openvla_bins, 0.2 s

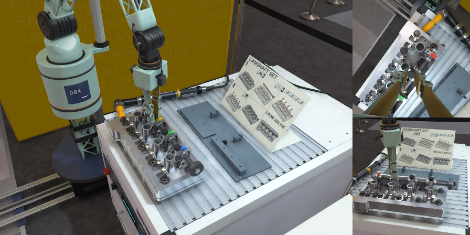R -97 -11 1285, 0 78 63, 52 -53 67, 24. Camera 995, 0 -78 -63

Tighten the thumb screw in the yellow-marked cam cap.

128 128 128 128 129 129 49
